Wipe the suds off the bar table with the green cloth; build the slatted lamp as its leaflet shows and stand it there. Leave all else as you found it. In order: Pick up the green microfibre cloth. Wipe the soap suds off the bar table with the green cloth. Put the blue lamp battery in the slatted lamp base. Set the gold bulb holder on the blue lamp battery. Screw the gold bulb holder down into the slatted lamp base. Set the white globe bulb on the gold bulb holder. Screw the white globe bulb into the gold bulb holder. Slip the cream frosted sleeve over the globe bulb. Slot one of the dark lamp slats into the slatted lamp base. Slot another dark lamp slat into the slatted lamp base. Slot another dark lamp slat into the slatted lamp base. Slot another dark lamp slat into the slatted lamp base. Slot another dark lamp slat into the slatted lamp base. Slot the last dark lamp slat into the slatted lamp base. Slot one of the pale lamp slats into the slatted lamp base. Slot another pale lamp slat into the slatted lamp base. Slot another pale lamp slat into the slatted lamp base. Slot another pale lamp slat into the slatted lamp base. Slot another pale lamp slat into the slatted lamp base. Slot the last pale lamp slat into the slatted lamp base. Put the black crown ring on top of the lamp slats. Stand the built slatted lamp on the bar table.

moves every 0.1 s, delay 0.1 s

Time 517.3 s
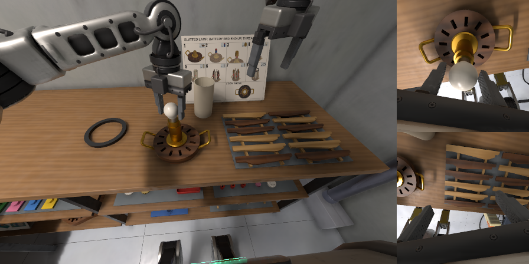C548 R547540343500600500591500542110e597506296 L479566327496600491593500462058e420521297 E495548

L500499501508474498500
L500500500502457499500
L500500501500450500500
L501500501500448500500
L501500500500448500500
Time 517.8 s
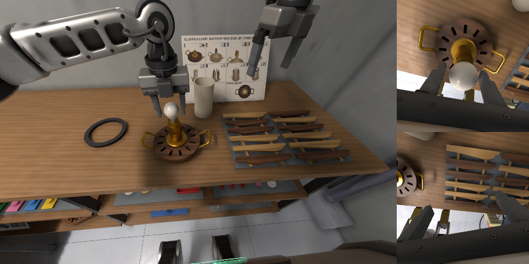C548 R547540343500600500591500542110e597506295 L480566327500600500594500535058e416520295 E495548

L500500500500448500500
L499500500500448500500e499494499
L500500500500448500500
L500500500501448500500
L500500500501448500500
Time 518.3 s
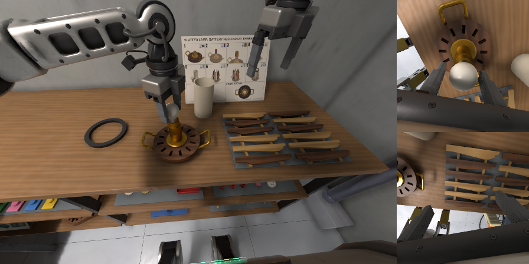C548 R547540343500600500591500542110e597507296 L480566328499600500524500597058e416518295 E495548

L500500500500449500500
L500500500500449499500
L500500500501448500500
L499500500500448500500
L500500499500448500500e500493499
